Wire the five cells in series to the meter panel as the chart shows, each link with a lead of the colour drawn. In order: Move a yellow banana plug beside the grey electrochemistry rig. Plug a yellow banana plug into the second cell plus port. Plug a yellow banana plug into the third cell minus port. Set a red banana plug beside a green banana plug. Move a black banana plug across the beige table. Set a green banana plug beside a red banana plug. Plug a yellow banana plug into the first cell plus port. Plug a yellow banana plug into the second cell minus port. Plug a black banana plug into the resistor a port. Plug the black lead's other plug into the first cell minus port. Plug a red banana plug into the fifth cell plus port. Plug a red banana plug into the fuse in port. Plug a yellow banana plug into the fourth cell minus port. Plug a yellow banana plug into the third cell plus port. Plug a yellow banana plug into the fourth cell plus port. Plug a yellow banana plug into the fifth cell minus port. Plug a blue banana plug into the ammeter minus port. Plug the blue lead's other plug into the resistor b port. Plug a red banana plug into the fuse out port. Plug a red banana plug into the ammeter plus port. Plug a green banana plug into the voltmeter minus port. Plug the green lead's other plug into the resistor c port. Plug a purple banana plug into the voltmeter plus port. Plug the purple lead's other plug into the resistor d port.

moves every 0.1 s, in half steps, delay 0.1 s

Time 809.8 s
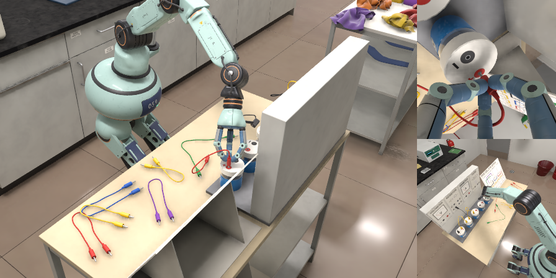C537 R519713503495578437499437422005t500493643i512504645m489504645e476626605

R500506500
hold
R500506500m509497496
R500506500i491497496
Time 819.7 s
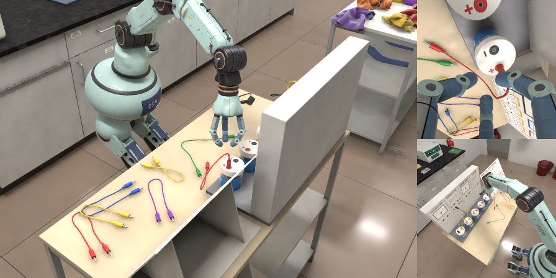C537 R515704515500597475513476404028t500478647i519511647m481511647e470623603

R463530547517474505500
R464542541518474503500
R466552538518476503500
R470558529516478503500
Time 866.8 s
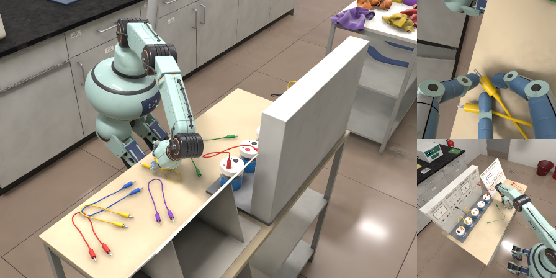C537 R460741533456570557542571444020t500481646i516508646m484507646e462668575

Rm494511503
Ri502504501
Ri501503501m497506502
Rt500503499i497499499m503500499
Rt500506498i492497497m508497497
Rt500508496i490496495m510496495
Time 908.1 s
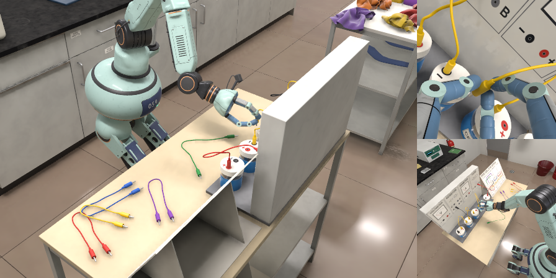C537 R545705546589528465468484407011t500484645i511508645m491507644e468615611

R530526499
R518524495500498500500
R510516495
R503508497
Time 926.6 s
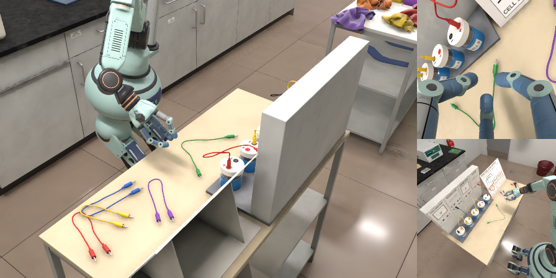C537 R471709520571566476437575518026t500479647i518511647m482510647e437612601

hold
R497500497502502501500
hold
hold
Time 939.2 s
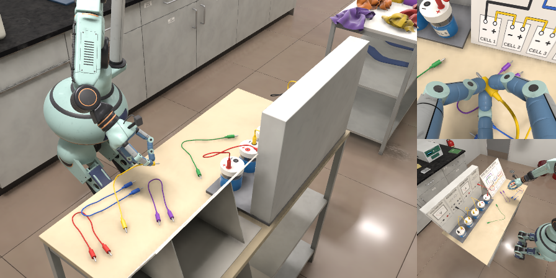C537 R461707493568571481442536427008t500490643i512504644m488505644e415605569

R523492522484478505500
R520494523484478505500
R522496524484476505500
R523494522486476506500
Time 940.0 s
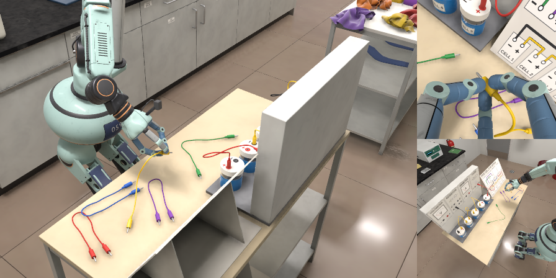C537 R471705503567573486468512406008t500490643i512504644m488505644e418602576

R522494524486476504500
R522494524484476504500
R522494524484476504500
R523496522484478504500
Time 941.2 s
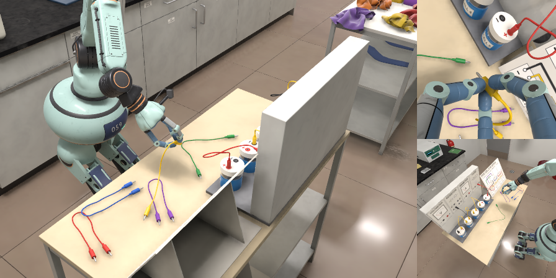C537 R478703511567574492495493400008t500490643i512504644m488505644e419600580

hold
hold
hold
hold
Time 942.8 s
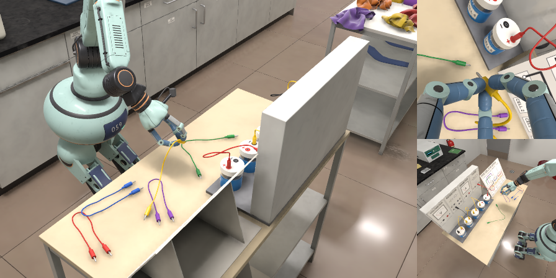C537 R482703514567574494507486401008t500490643i512504644m488504644e420600581

R523498522485476502500
R523498522485476502500
R524498518485476502500
R523498515485478502500
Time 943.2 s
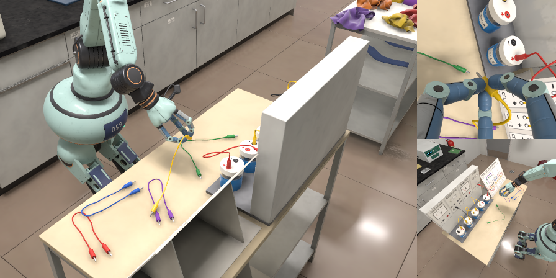C537 R487703518566575497524475406008t500490643i512504644m488504644e421600583

R524500516485476502500
R524500516485476502500
R527500515485478502500
R528500513485478500500
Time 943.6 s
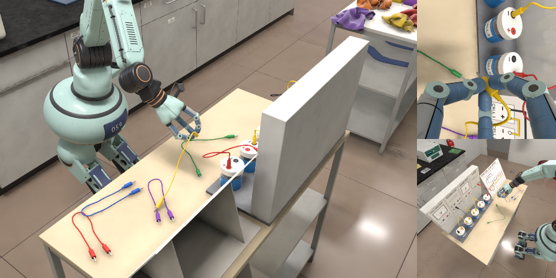C537 R493703522566575500540465415008t500490643i512504644m488504644e423600583

R528500511485476500500
R528500511484476499500
R528500511484478499500
R530500511484478499500
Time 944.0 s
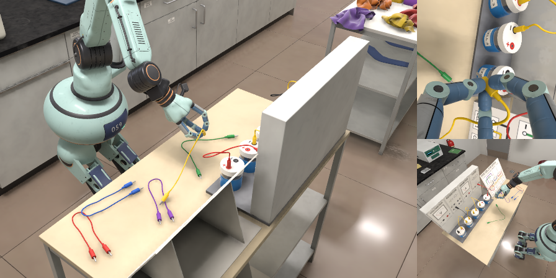C537 R499703524566575502553455428008t500490643i512504644m488504644e425601583

R531500507484476499500
R532500506485476500500
R532502506484478499500
R532502506484478499500
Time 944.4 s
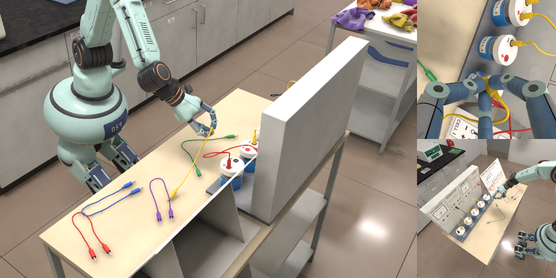C537 R506703526565576504565448445008t500490643i512504644m488504644e428603582

R532502504484478499500
R532504504484478497500
R532502504482478497500
R530500503482478497500
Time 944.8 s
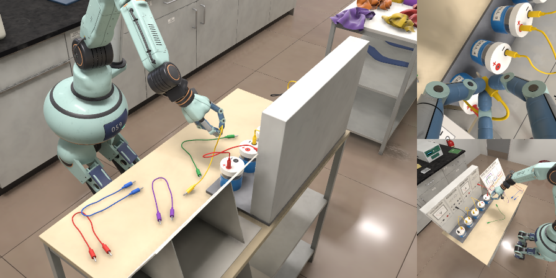C537 R513704527565576506572441463008t500490643i512504644m488504644e431605580

R532500506482478499500
R532502506482478499500
R531502501484478497500
R532502497484478497500
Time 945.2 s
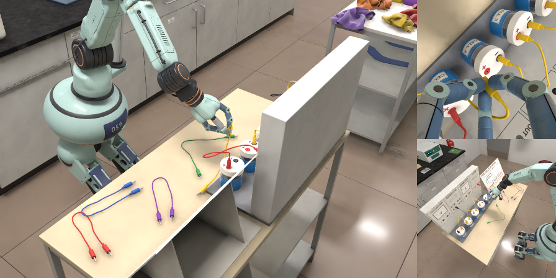C537 R520704527565576507576437483008t500490643i512504644m488504644e434607579

R540504491482480497500t500502500i492498497m507498497
R547508489482480497500
R548516487489484496500
R542524486495492496500m508498497
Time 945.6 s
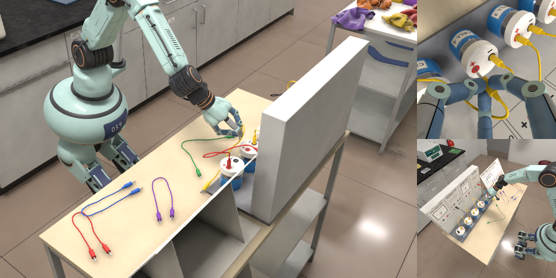C537 R529706525565575508575434502007t500491643i512504644m488504644e440612576

R531524489t500502499i492498496
R517518493
R507510496500500500500
Ri491498497
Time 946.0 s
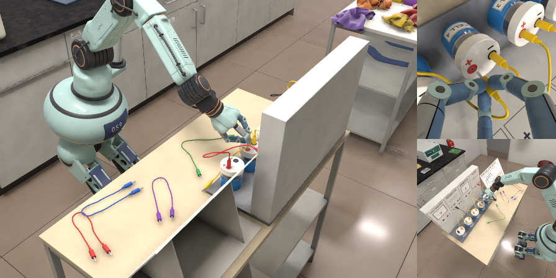C537 R534710523566575508575434503006t500492643i512504644m488503644e443616573

hold
hold
R498500499496500499500m509498497
R498504499492500498500t500502500
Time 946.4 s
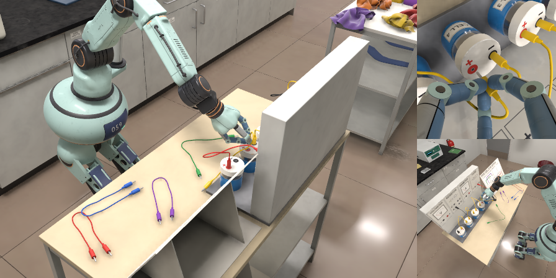C537 R534710523566575508575434504006t500492643i511504645m488503644e443616573

R498508501490500497500
R498510501492500500500i491497496
R498506501494500500500t500502499i490497495m510498495
hold
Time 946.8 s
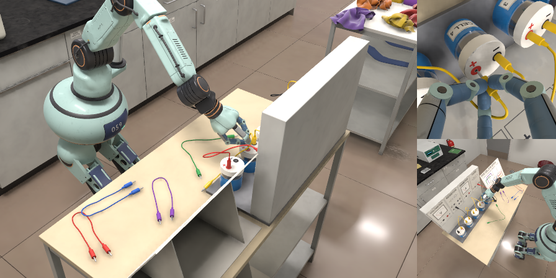C537 R533712523567574503574433508005t500493643i511504645m488503645e443615574

hold
Rt500502499
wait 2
R500502500
R500504500
R500506500
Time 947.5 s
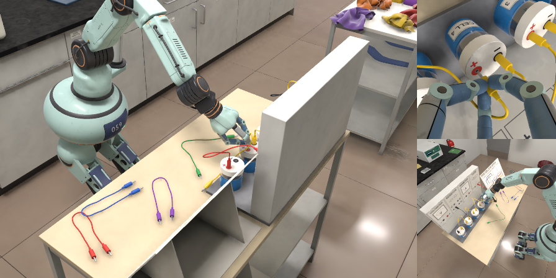C537 R533712523567574503574433508005t500493643i511504645m488503645e443615574

R500506500
R500506500
R500506500
R500506500
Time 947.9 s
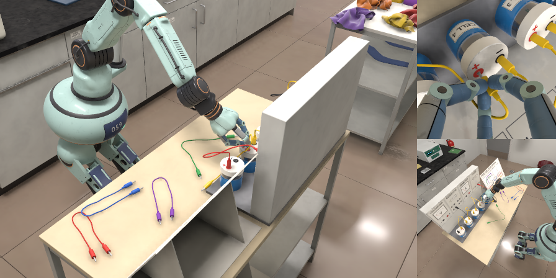C537 R533713523567574503574433508005t500493643i511504645m488503645e443616573

R502508501
R502508501
R500498500
R500496500
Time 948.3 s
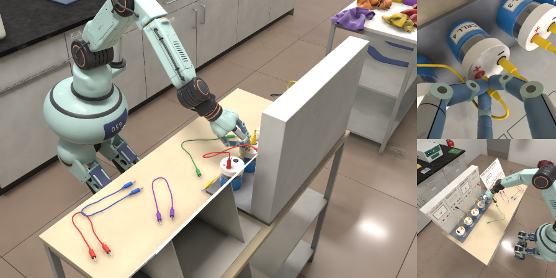C537 R533714523567574503574433508005t500493643i511504645m488503645e443616573

Rm510498496
hold
hold
hold
hold
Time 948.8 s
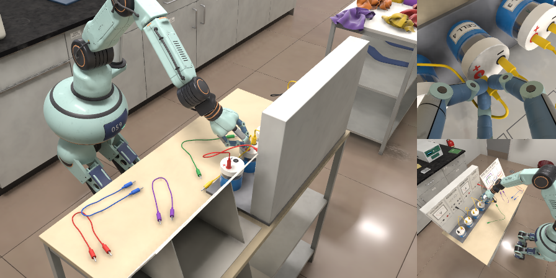C537 R533714523567574503574433508004t500493643i511504645m489503645e443616573

R500500500
hold
R500502500
hold
R500502500
R500504500
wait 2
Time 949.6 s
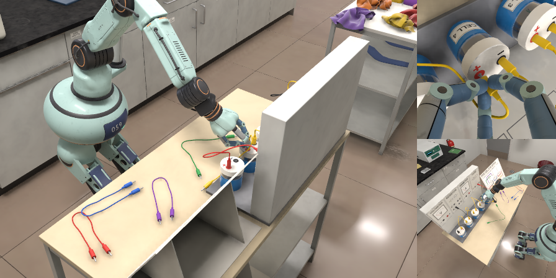C537 R533714523567574503574433508004t500493643i511504645m489503645e443616573

hold
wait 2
R500504500
hold
hold
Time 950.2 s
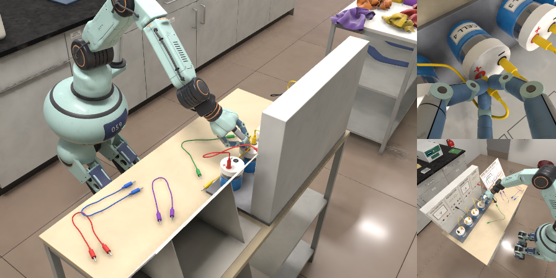C537 R533714523567574503574433508004t500493643i511504645m489503645e444616573

hold
R501500498501498502500
R501498498500494506500
R502496499498492512500t500498501i494499497m506500497
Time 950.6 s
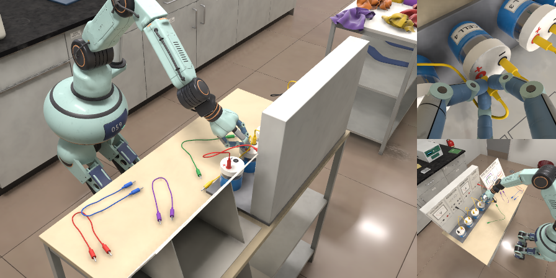C537 R533714523565576504575435509004t500493643i511504645m489503645e444616573

R504494499499490518500t500492503i500503500m500504500
R504492499497488522500t500488503i505506501m495506501
R507492498497488522500i505506501m495507501
R507496498497488522500t500494501i505506501m495506501
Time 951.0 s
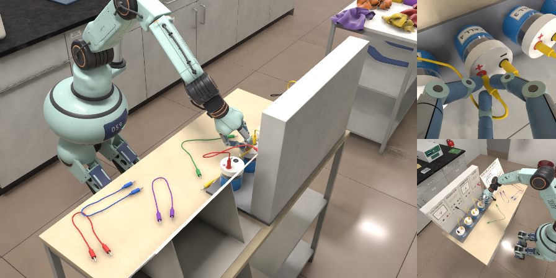C537 R534713523553585508583447517018t500483646i515508646m485508646e446619572

R509498499495488524500i503502501m496504501
R508500500495488522500i501500501m498501501
R508500502496490520500
R506500502497492516500
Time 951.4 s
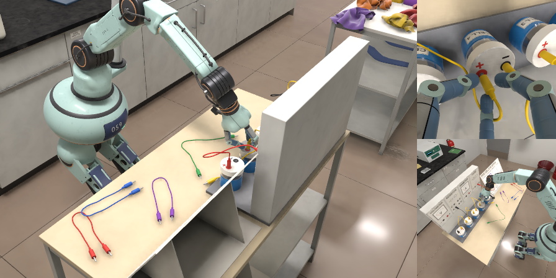C537 R535713523538592509589461525024t500481646i518510647m482510647e451623571

R506500502497494510500
R504502501498498506500
R502502501499500502500
R500500500m501500500
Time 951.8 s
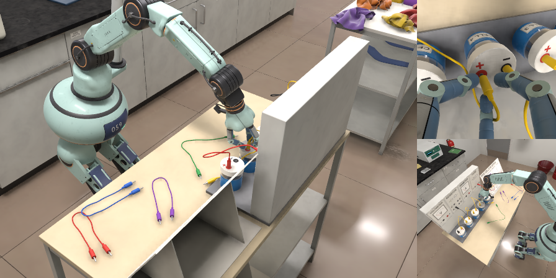C537 R535713523533594509590466528023t500481646i517510647m483510647e453625571

hold
hold
R500502500t500501500i498499499m501500500
R499506502t500503499i494497498m504497498
Rt500504500i496498500m503498500
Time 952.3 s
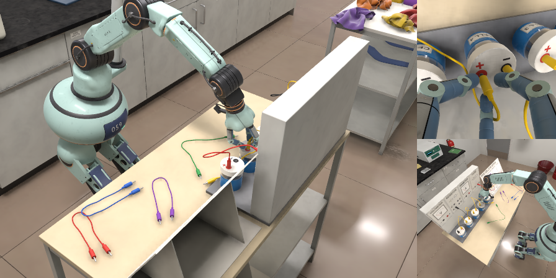C537 R535713523533594509590466528021t500481646i517509647m484509647e453625571

R500504500t500506497i492496496m508495496
Rt500512494i485492491m515491491
Rt500513493i483490489m518490489
Rt500510496i486492492m515492492
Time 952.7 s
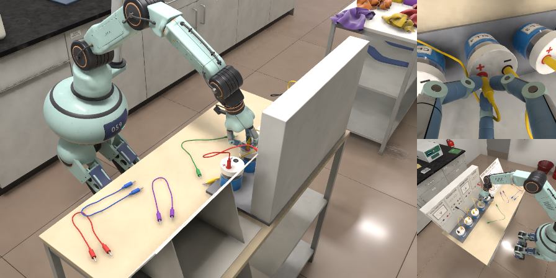C537 R535714523533594509590466528009t500487644i510505644m489506644e453625571

Rt500511495i486492491m515492491
Ri485492491m516491491
Rt500512494i484492490m517491490
Rm517491489
Rt500513494i483491490m518490489
Rt500513493i483491489m518490488
Ri482490489m519490488
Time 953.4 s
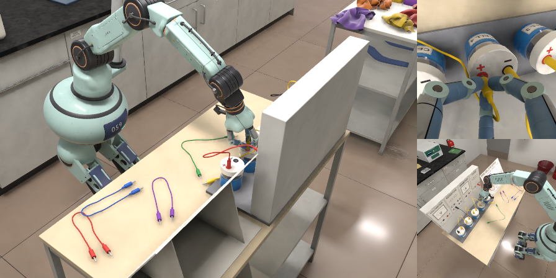C537 R535714523533594509590466528008t500488645i510505645m489506645e453625571

Rt500514492i481490487m520489487
R500502500t500515492
R500506500i480489487m521489486
R498508501i480489486m521488486
R498508501t500517490i478488484m523487483
R500510500
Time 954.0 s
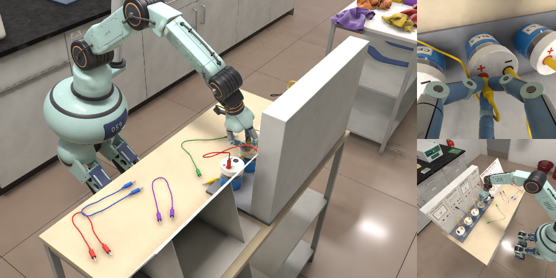C537 R535715524533594509590466528007t500488644i510505644m490506645e452625571

hold
R502512501t500516491
R502512501
R500514500
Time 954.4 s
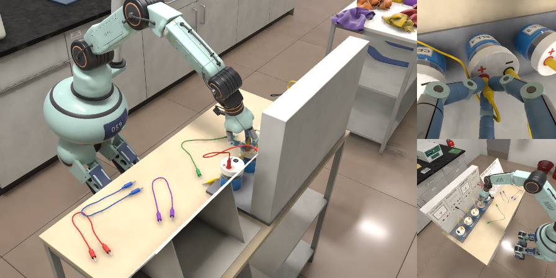C537 R535715524533594509590466528007t500489644i510505644m490506645e453625571

R501516498
R502518499
R502516501
R502516501
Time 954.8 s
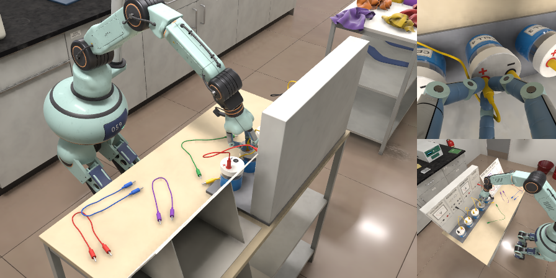C537 R535716523533594509590466528007t500489644i510505644m490507645e453626571

hold
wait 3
R500512500
R500510500
R500506500
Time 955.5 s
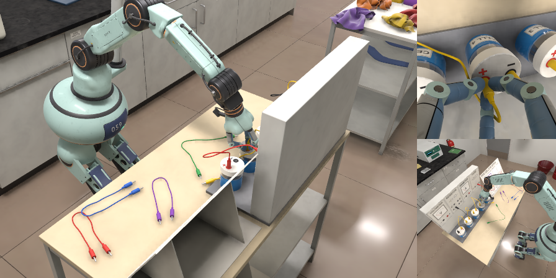C537 R535716523533594509590466528007t500489644i510506644m490507645e453626571

R499502502
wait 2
R500502500
R500500500
R500498500
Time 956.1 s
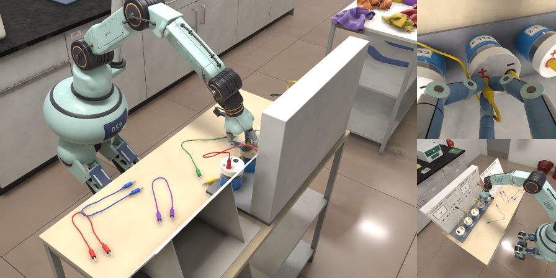C537 R535716524533594509590466528007t500489644i510505644m490506645e453625571

hold
R500496500
hold
R500494500
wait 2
R499494502
R499492502
hold
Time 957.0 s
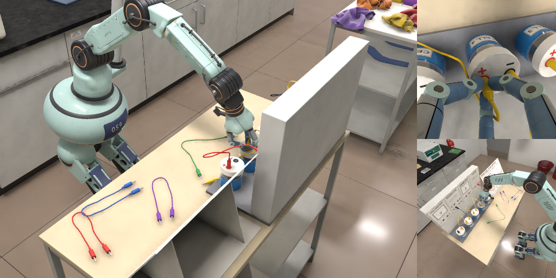C537 R535716524533594509590466528007t500488645i510505645m490506645e453625571

hold
R498494499
hold
hold
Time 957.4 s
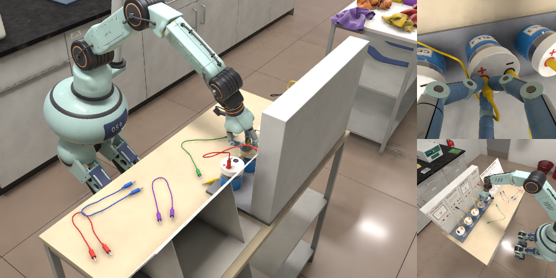C537 R535716524533594509590466528007t500488645i510505645m490506645e453625571

Rm523487484
Rt500511494i484492490m516491490
Rt500500499i498500498m503499498
Rt500492501i507505501m493504501
Rt500491502i509506502m492505502
Rt500491502i509507502m491506501
Rt500496501i505503501m493505501
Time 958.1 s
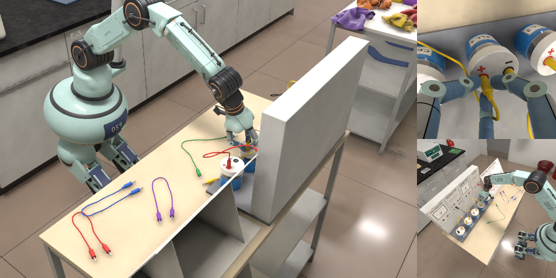C537 R535715524533594509590466528021t500480646i516509646m484509646e452625571

Rt500499500i501501500
Rm496502501
hold
Rm498501501
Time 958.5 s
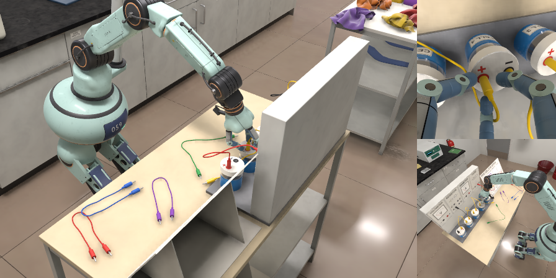C537 R535715524533594509590466528030t500478647i519511646m479512647e452625571

Rm499501500
Rm500500501
R500498500m501500500
R500488500
R497474497m501500500
R487462496501502502500m501500500
R473458494501506504500
